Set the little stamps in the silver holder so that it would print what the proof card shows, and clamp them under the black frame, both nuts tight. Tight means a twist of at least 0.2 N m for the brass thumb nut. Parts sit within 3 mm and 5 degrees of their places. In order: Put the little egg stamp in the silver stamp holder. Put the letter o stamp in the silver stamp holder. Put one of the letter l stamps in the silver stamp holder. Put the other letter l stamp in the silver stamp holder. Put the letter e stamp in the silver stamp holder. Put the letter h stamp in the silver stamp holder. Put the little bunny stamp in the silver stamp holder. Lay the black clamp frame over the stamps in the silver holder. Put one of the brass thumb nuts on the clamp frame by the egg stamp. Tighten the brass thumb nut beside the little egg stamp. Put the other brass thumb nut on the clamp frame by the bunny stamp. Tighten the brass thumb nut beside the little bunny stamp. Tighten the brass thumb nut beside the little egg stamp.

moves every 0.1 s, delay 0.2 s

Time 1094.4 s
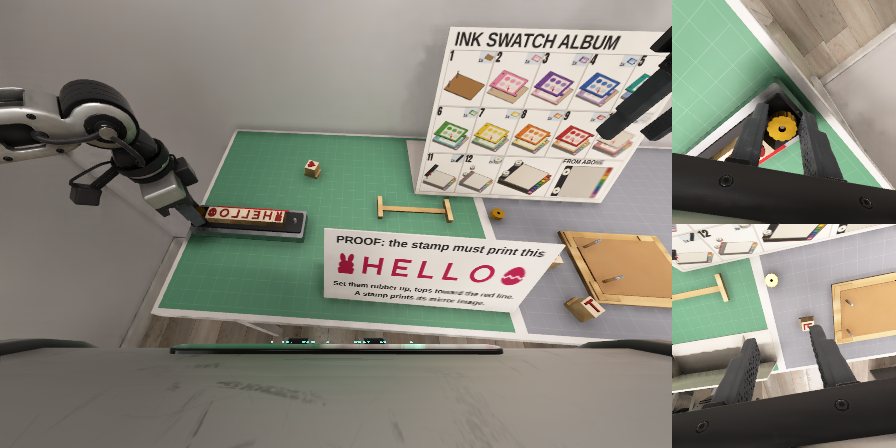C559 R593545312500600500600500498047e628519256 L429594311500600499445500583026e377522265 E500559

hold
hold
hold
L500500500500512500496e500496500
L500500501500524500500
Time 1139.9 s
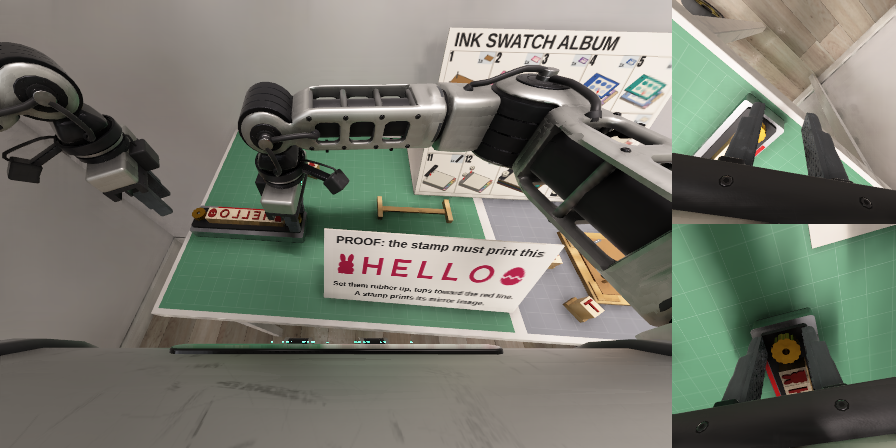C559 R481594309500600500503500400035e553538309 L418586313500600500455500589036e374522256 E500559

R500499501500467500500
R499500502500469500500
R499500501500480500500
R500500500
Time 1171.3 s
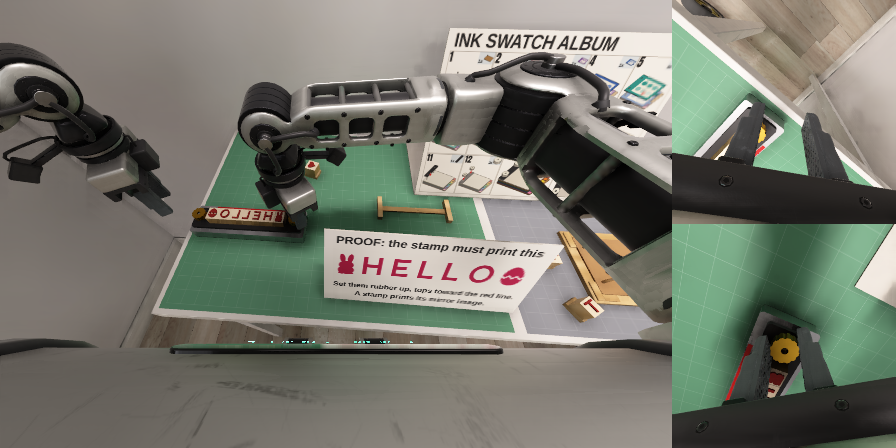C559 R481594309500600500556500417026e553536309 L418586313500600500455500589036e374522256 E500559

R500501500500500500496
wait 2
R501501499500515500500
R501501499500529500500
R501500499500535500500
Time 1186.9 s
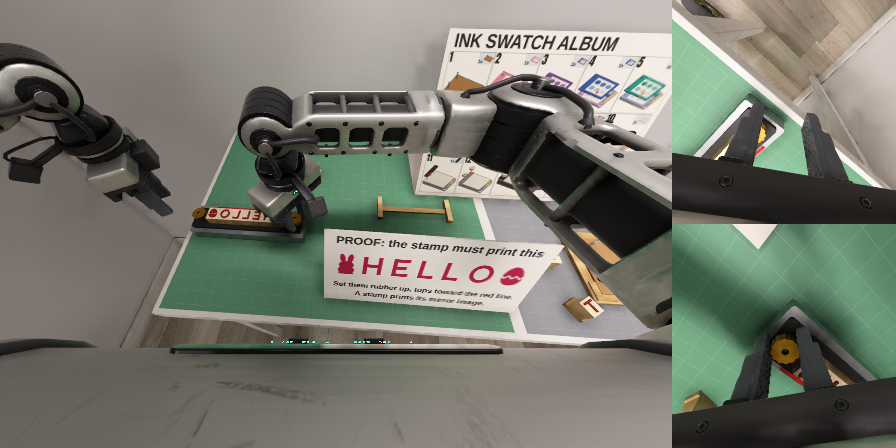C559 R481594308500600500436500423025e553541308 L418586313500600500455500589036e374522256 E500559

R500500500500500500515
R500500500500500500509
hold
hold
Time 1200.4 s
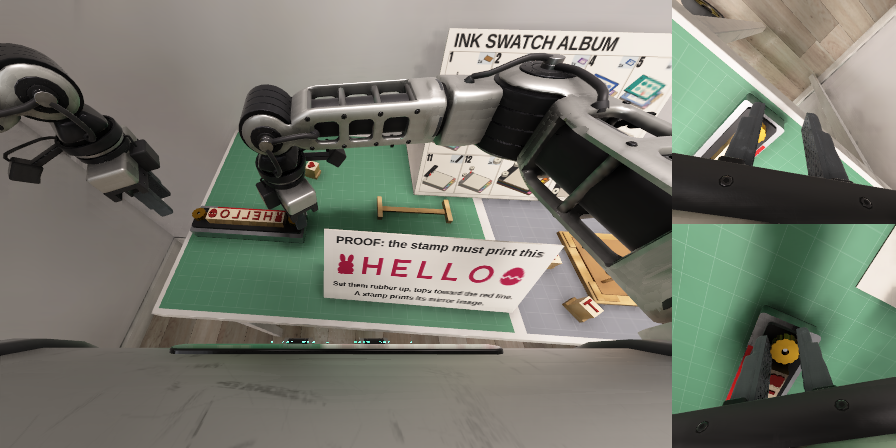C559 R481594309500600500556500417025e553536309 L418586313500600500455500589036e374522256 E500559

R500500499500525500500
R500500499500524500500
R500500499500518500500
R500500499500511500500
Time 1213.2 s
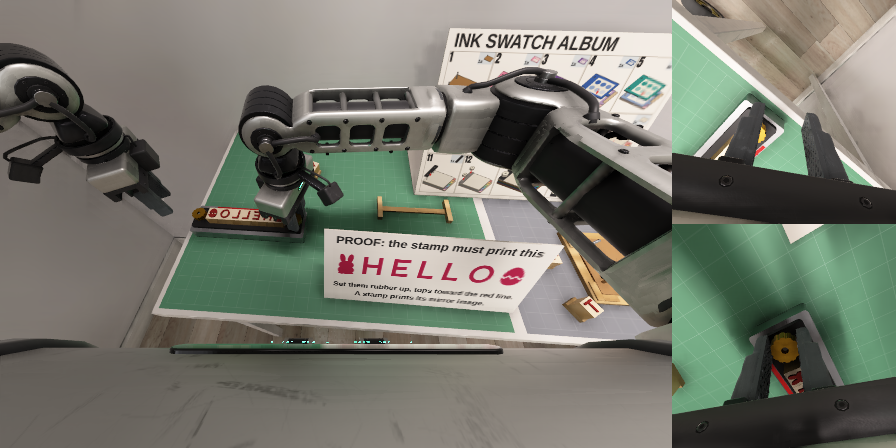C559 R481594308500600500465500406024e553539308 L418586313500600500455500589036e374522256 E500559

R500500499500509500500
R500500499500509500500
R500500500500508500500
R500500500500508500500
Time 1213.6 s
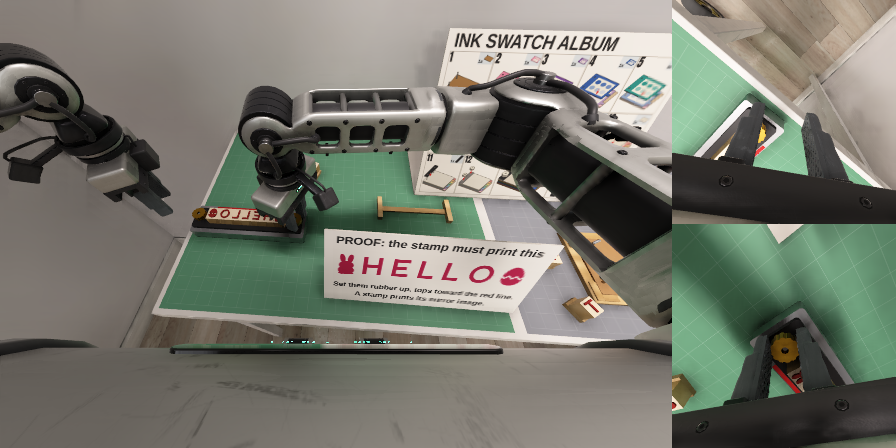C559 R481594308500600500454500411024e553540308 L418586313500600500455500589036e374522256 E500559

R500500500500508500500
R500500500500508500500
R500500499500509500500
R500500499500509500500
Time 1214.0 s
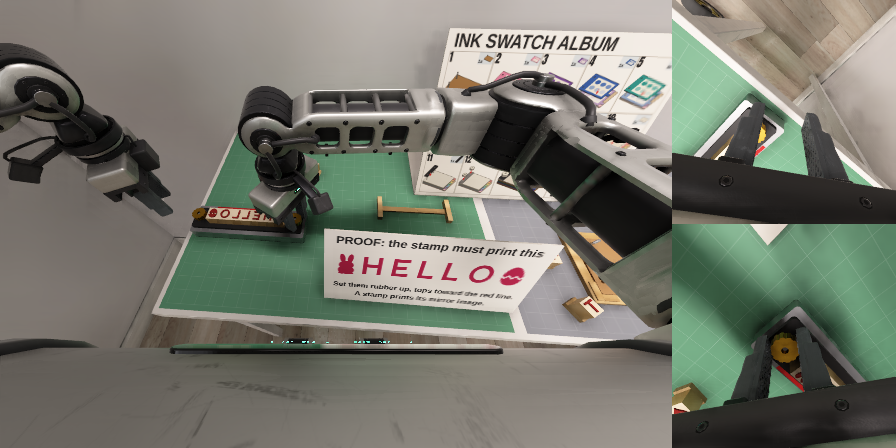C559 R481594308500600500444500417024e553540308 L418586313500600500455500589036e374522256 E500559

R500500500500508500500
hold
R500500500
hold
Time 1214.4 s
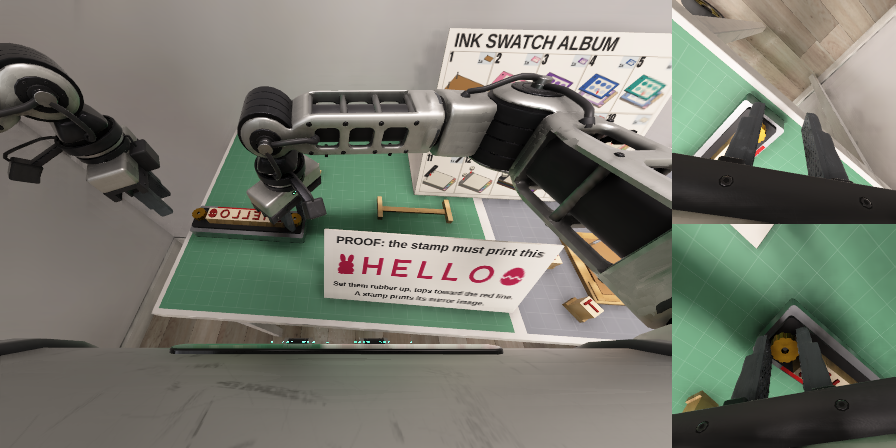C559 R481594308500600501436500423024e553540308 L418586313500600500455500589036e374522256 E500559

hold
R500500500500501500515
R500500500500501500510
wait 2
R500500500500492500500
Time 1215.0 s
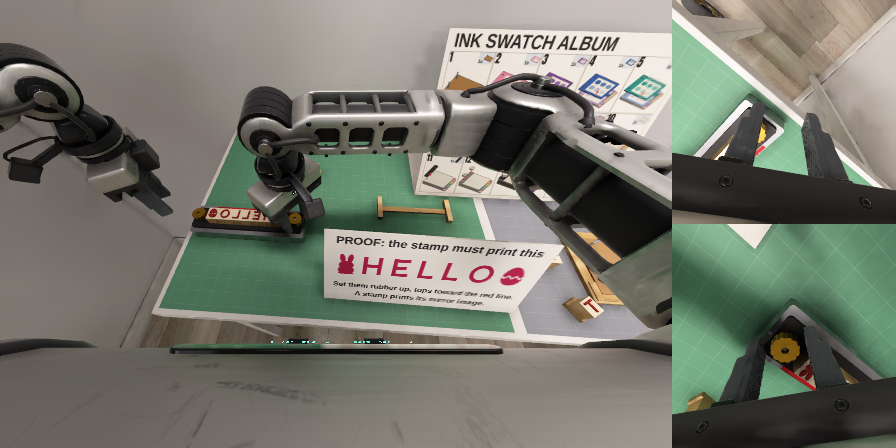C559 R481594308500600501435500424034e553540308 L418586313500600500455500589036e374522256 E500559

R501500501500478500500
R501500501500469500500
R501500501500466500500
R500500501500465500500
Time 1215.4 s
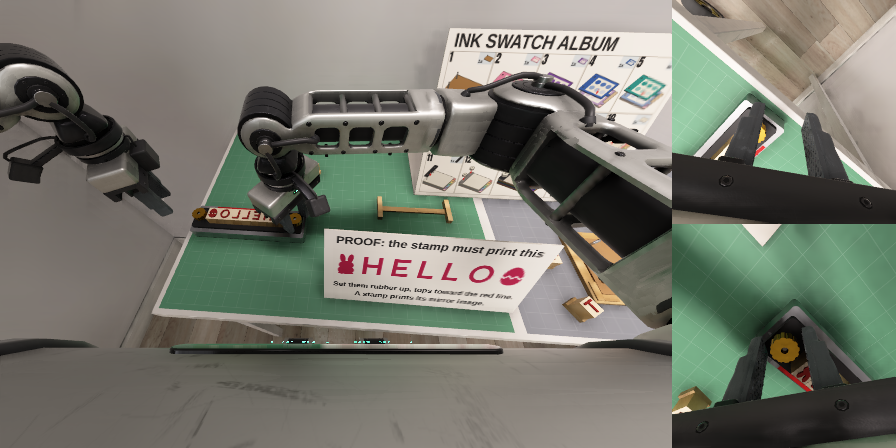C559 R481594308500600500452500412034e553539308 L418586313500600500455500589036e374522256 E500559

R500500502500465500500
R500500501500466500500
R500500501500466500500
R500500501500465500500
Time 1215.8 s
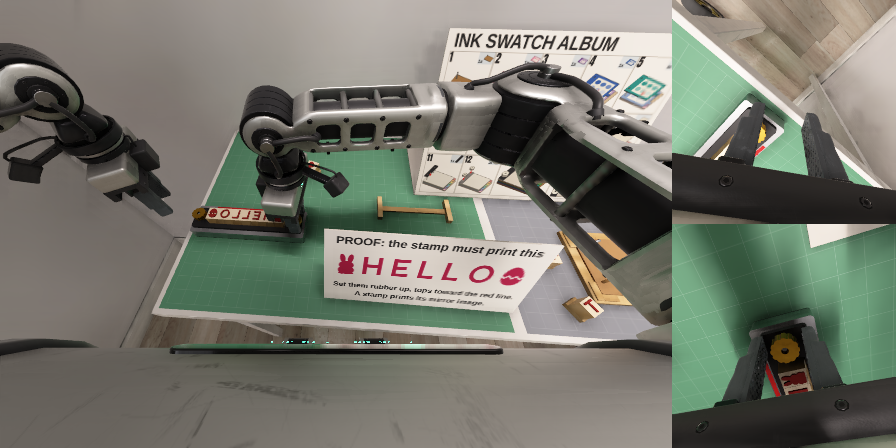C559 R481594309500600500502500400034e553537309 L418586313500600500455500589036e374522256 E500559

R499500502500465500500
R499501501500473499500
R500501500500487499500
R500500500
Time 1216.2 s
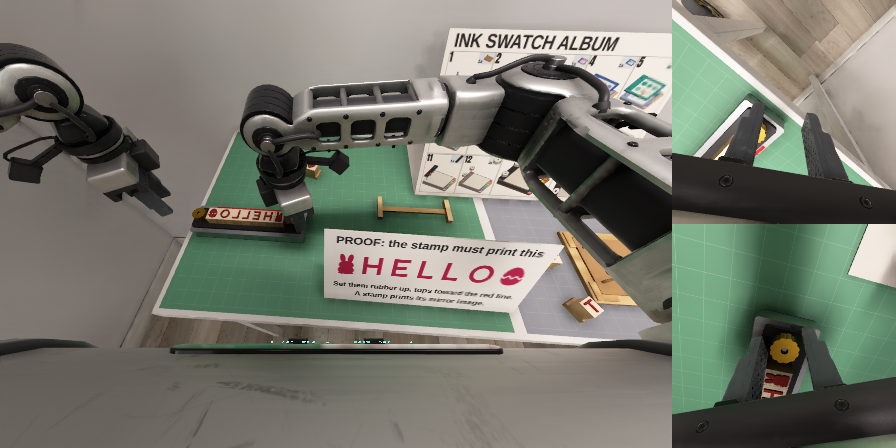C559 R481594309500600500550500413034e553536309 L418586313500600500455500589036e374522256 E500559

hold
R500500500500500500496
hold
R500500500500500500496
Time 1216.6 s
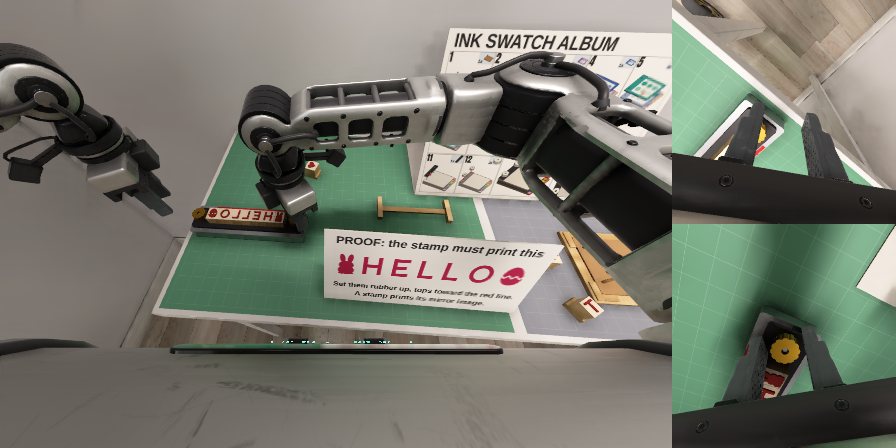C559 R481594309500600500556500417033e553535309 L418586313500600500455500589036e374522256 E500559

hold
R500500500500501500496
hold
hold
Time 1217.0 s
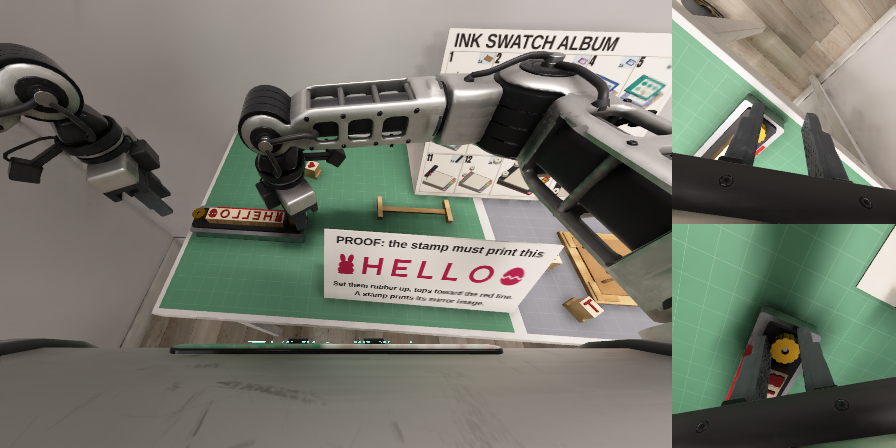C559 R481594309501600500556500417025e553535309 L418586313500600500455500589036e374522256 E500559

hold
R500500499500510501496
R501499499500520501500
R501500499500525500500
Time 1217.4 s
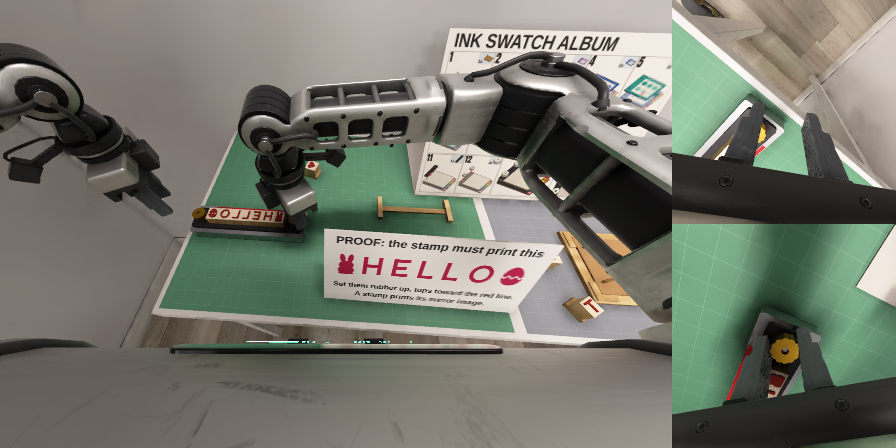C559 R481594309500600500551500414025e553536309 L418586313500600500455500589036e374522256 E500559

R501500499500525500500
R500500498500525500500
R500499498500525500500
R500499498500525500506
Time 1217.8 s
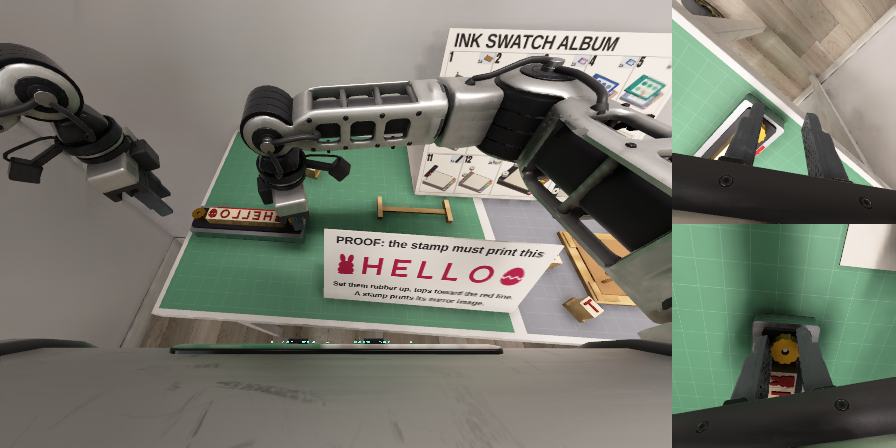C559 R481594309500600501516501401024e553537309 L418586313500600500455500589036e374522256 E500559

R500499499500525500500
R499499499500525500500
R499499499500525500500
R499499499500525500500
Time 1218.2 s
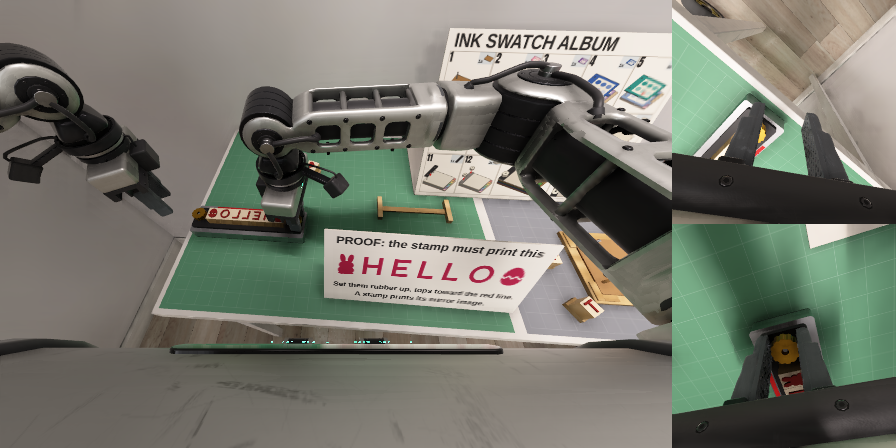C559 R481594308500600500479501402024e553538309 L418586313500600500455500589036e374522256 E500559

R499499499500523500500
R499499499500518501500e500506499
R499499500500512501500
R499499500500509500500
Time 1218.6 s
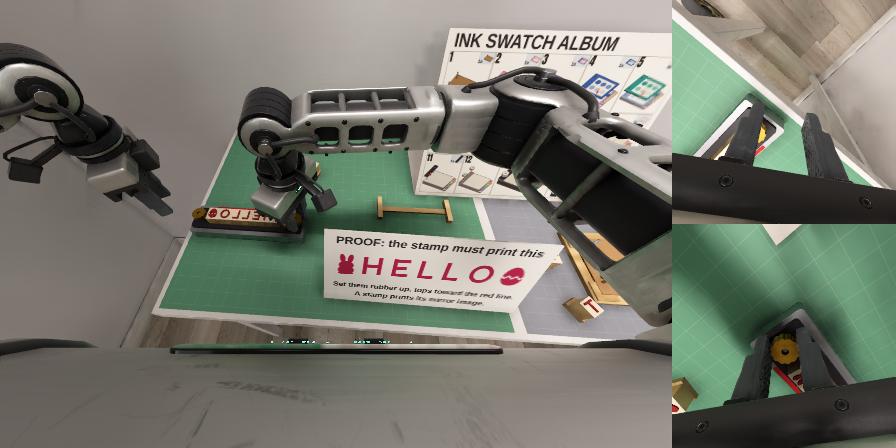C559 R481594308500600500449500414024e553540308 L418586313500600500455500589036e374522256 E500559

R499500500500508500500
R499500500500508500500
R500500500500508500500
hold
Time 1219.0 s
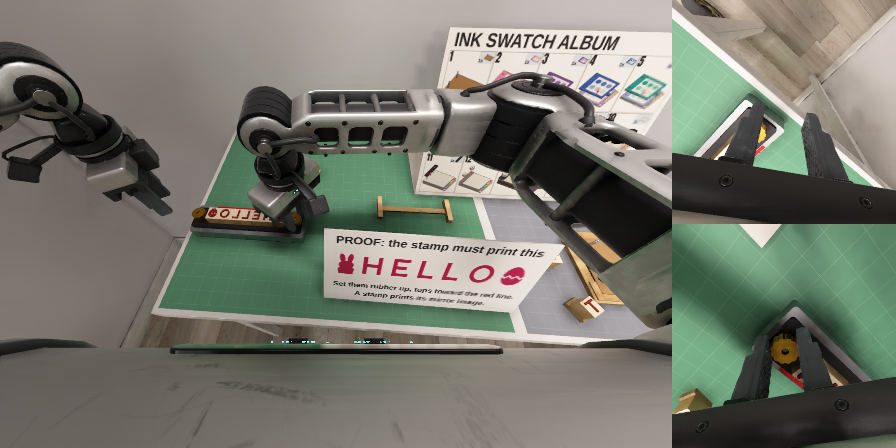C559 R481594308500600500439500421024e553540308 L418586313500600500455500589036e374522256 E500559

R500500500500502500500
hold
hold
R500500500500501500515
R500500500500500500510
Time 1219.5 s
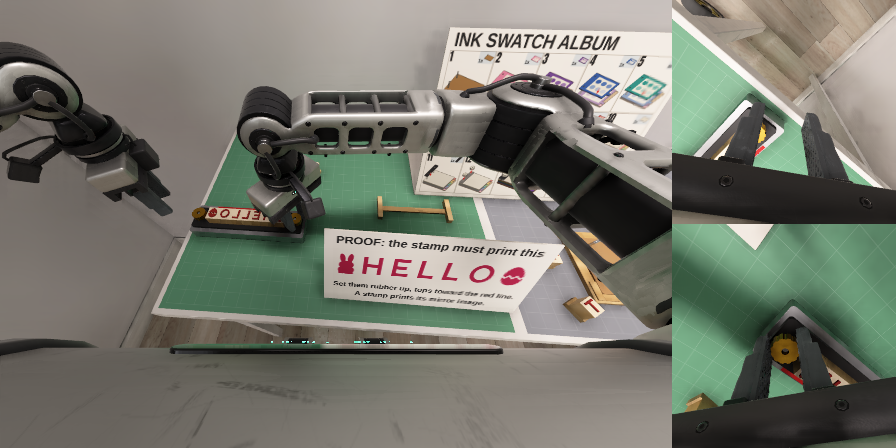C559 R481594308500600500436500424024e553540308 L418586313500600500455500589036e374522256 E500559

hold
hold
R500500500500493500500
R500500501500479500500
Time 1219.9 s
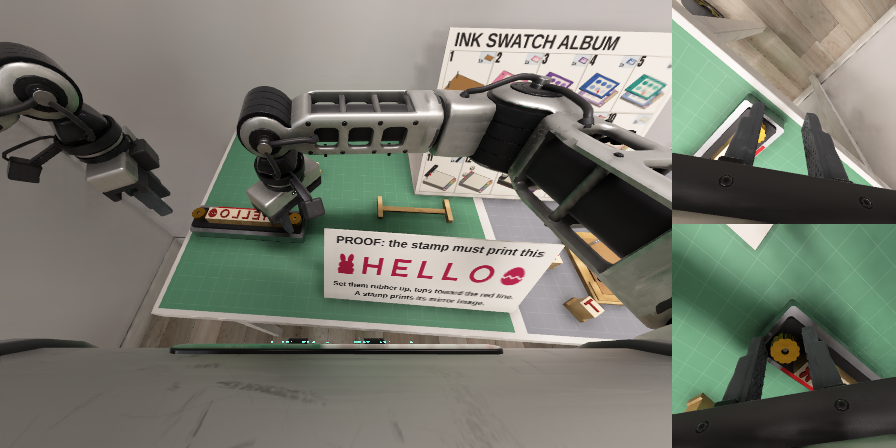C559 R481594308500600500436500424034e553540308 L418586313500600500455500589036e374522256 E500559

R501500501500469500500
R501500501500466500500
R501499501500465500500
R500499501500465500500
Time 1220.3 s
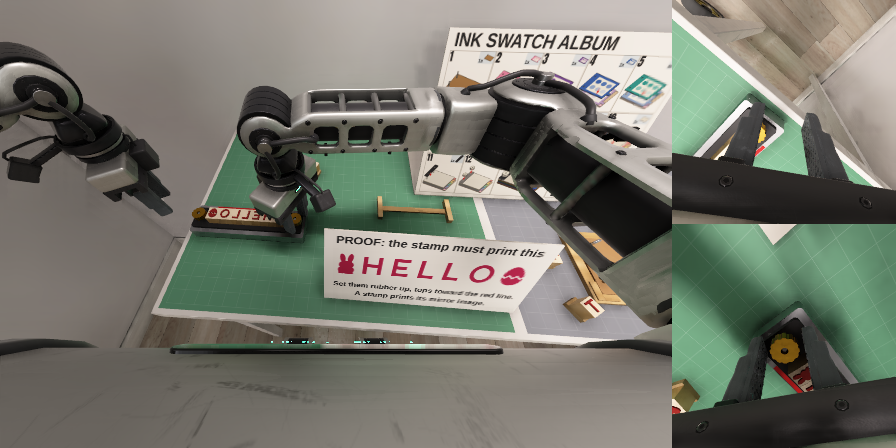C559 R481594308501600500464500407034e553539308 L418586313500600500455500589036e374522256 E500559

R500500501500466500500
R500500502500466500500
R500500502500465500500
R500500502500465500500
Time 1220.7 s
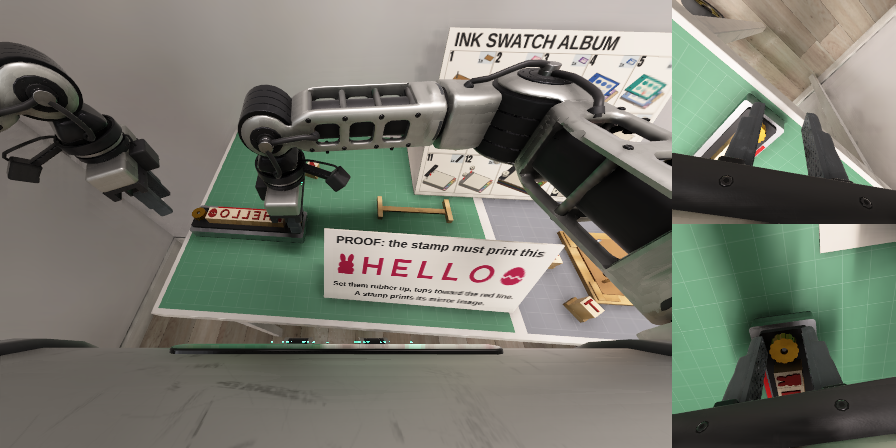C559 R481594309500600500514500401034e553537309 L418586313500600500455500589036e374522256 E500559

R500500501499473500500
R500500500499487500500
hold
hold
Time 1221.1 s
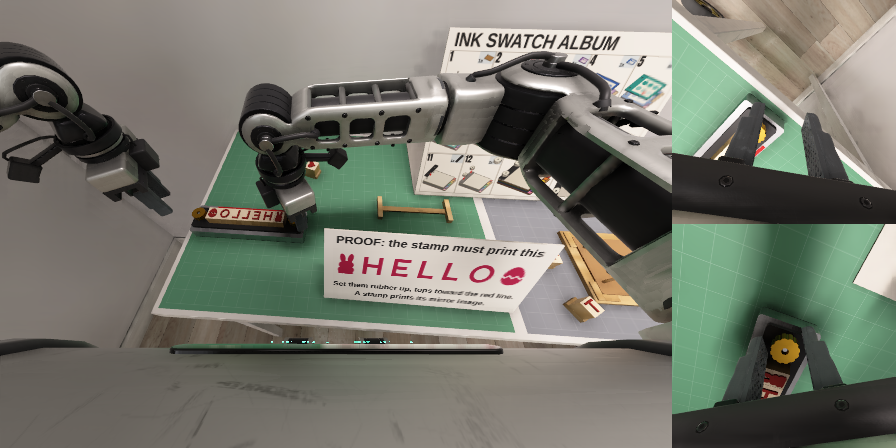C559 R481594309500600500555500416034e553535309 L418586313500600500455500589036e374522256 E500559

R500500500500500500466
hold
R500500500
hold
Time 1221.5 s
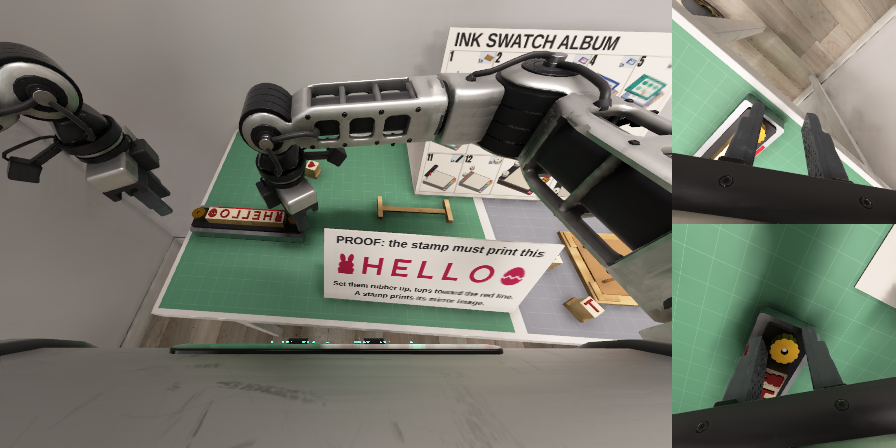C559 R481594309500600500556500417025e553535309 L418586313500600500455500589036e374522256 E500559

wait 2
R500500500500506500500
R500500500500511500500
R500500500500514500500
R500500500500514500500
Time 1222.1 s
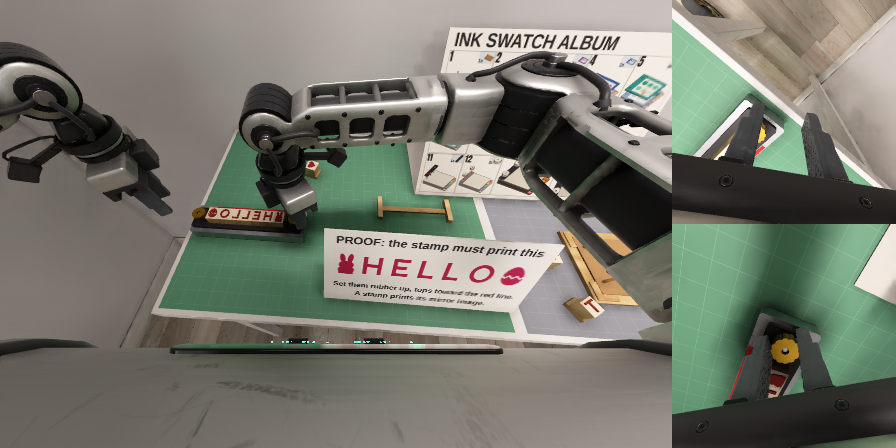C559 R481594309500600500549500413024e553536309 L418586313500600500455500589036e374522256 E500559

R500500500500514500500
R500500500500513500500
R500500500500510500500
R500500500500507500500
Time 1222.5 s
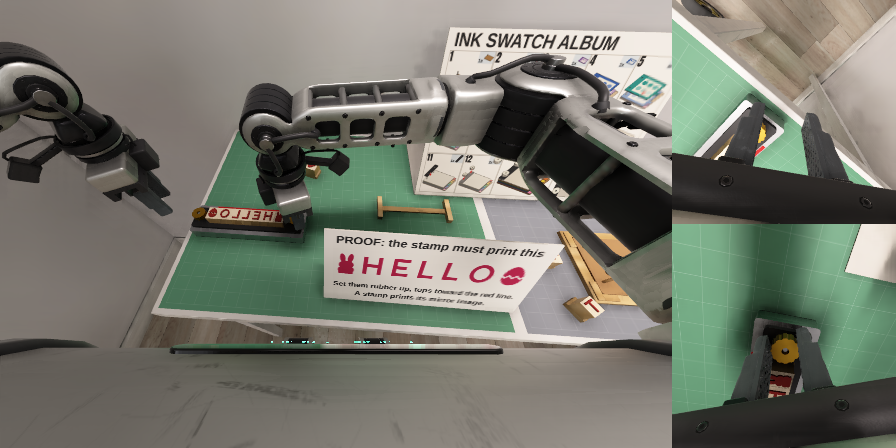C559 R481594309500600500531500405024e553536309 L418586313500600500455500589036e374522256 E500559

R500500500500505500500
R500500500500505500500
R500500500500505500500
R500500500500506500500
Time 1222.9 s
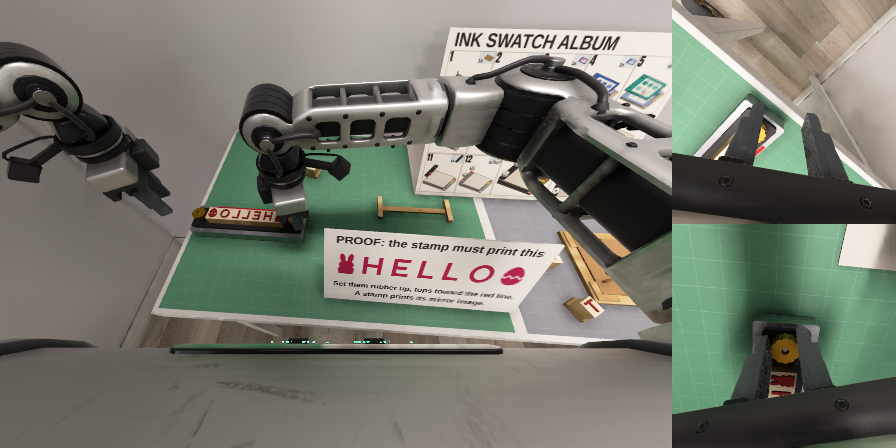C559 R481594309500600500523500403024e553536309 L418586313500600500455500589036e374522256 E500559

R500500500500509500500
R500500499500512500500
R500500499500513500500
R500500500500513500500
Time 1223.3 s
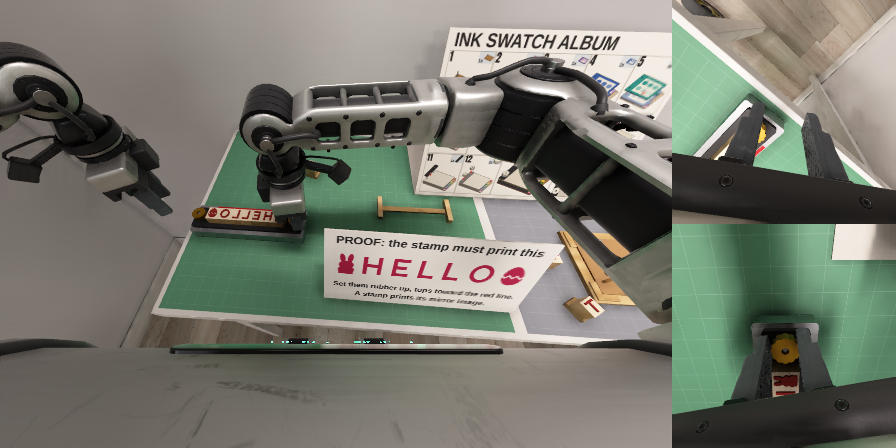C559 R481594309500600500511500401024e553537309 L418586313500600500455500589036e374522256 E500559

R500500500500514500500
R500500500500514500500
R500500500500514500500
R500500500500513500500
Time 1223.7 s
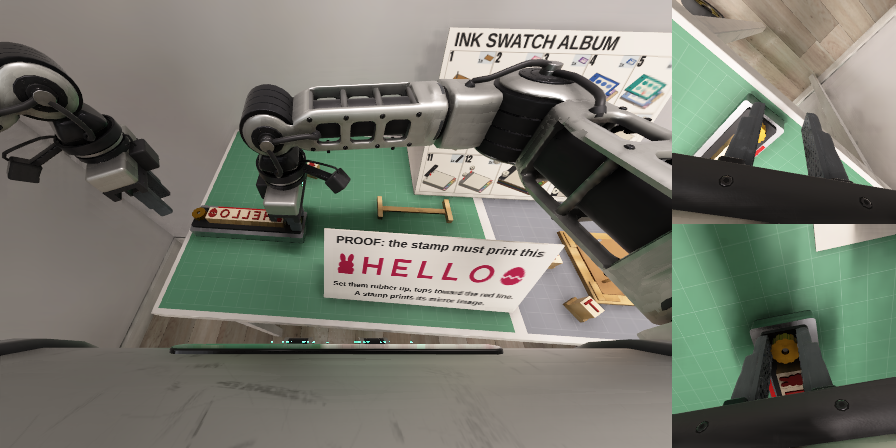C559 R481594309500600500491500400024e553537309 L418586313500600500455500589036e374522256 E500559

R500500500500510500500
R500500500500507500500
R500500500500505500500
R499500500500504500500
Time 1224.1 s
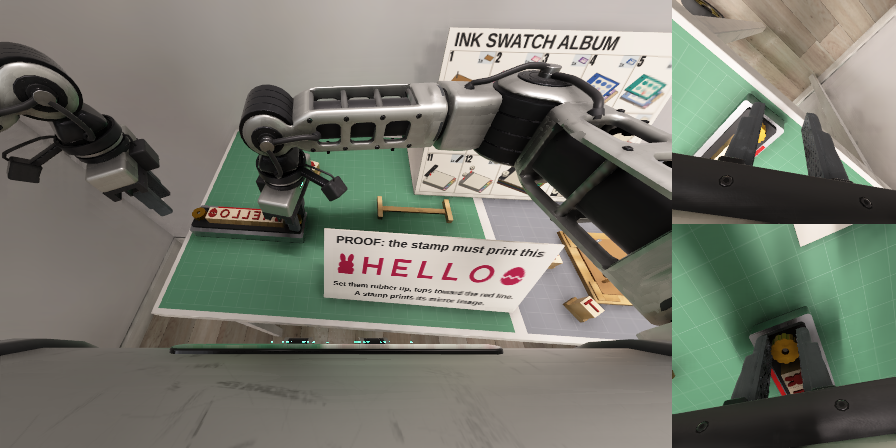C559 R481594308500600500477500403024e553538309 L418586313500600500455500589036e374522256 E500559

R499500501500504500500
R500500501500505500500
R500500500501509500500
R500500500501512500500
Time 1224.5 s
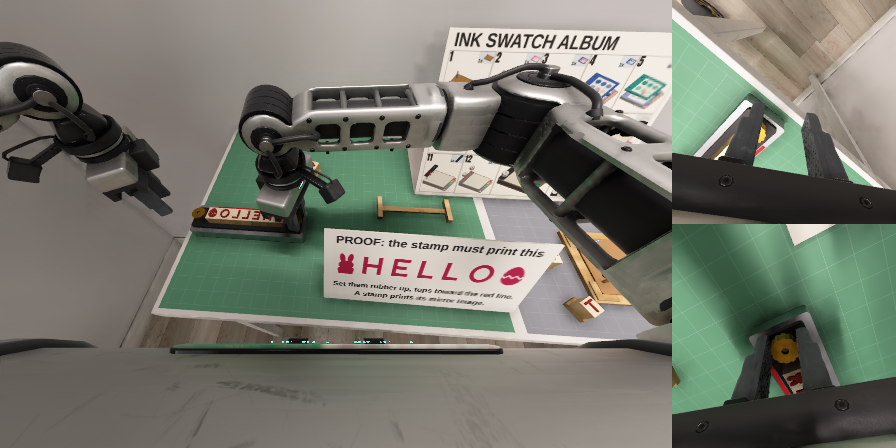C559 R481594308500600500471500404024e553538309 L418586313500600500455500589036e374522256 E500559

R500500500500510500500
R500500500500507500500
R500500501500505500500
R500500501500505500500
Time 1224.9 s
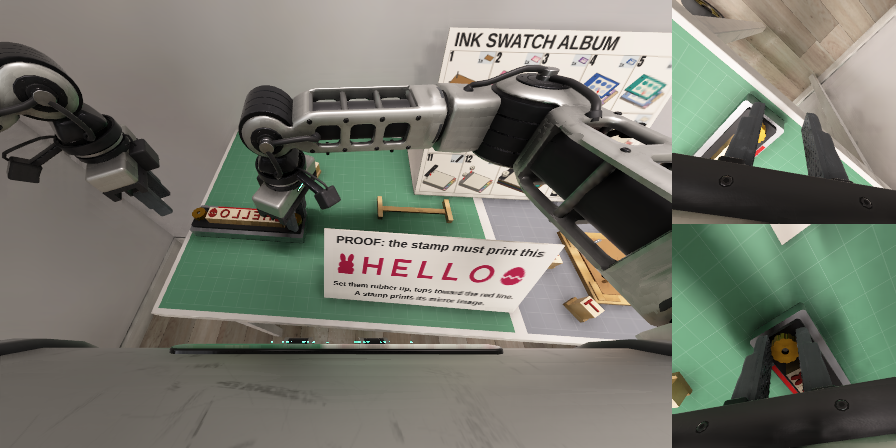C559 R481594308500600500458500409024e553539309 L418586313500600500455500589036e374522256 E500559

R500500501500505500500
R500500501500505500500
R500500501500505500500
R500500501500505500500
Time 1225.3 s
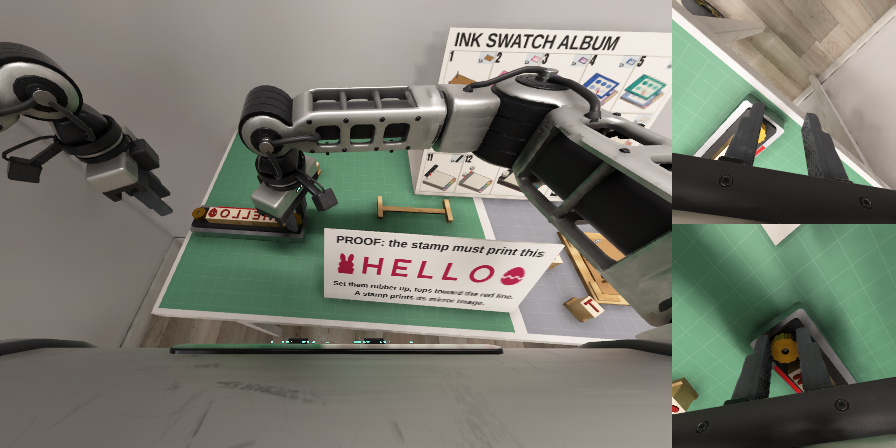C559 R481594308500600500453500412024e553539309 L418586313500600500455500589036e374522256 E500559

R500500501500505500500
R499500501500505500500
R499500501500505500500
R499500501501506500500
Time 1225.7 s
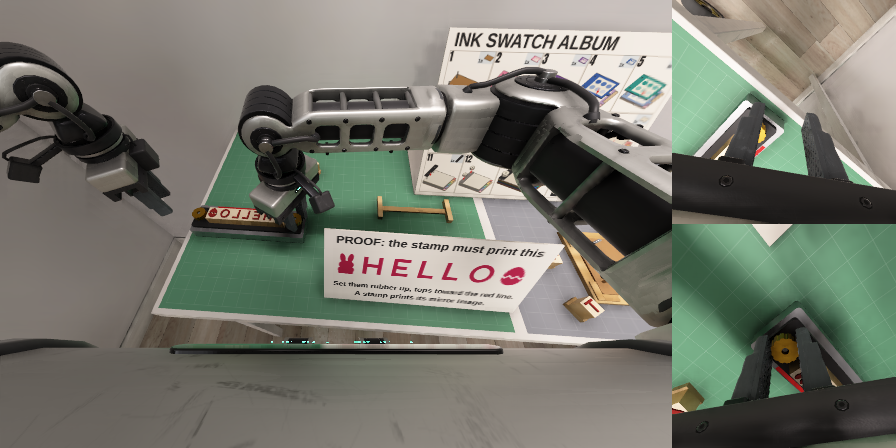C559 R481594308500600500447500415024e553539308 L418586313500600500455500589036e374522256 E500559

R499500500501509500500
R500500500500511500500
R500500500500508500500
hold
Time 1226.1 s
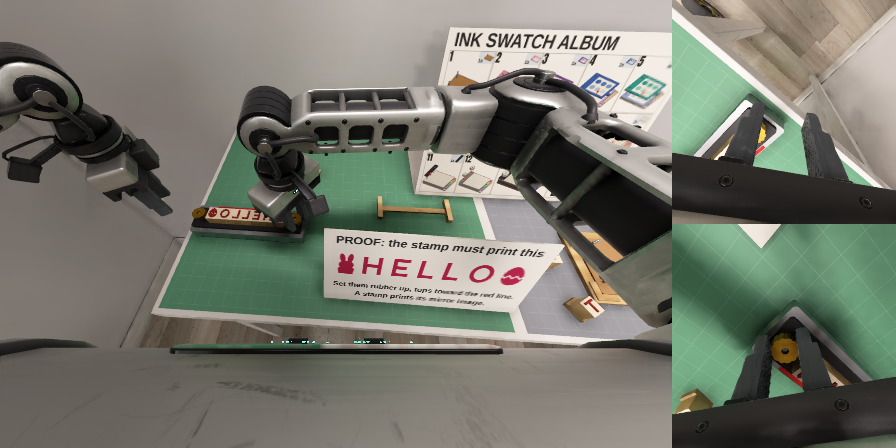C559 R481594308500600500438500422024e553539308 L418586313500600500455500589036e374522256 E500559

hold
R500500501500501500515
R500500501500501500510
hold
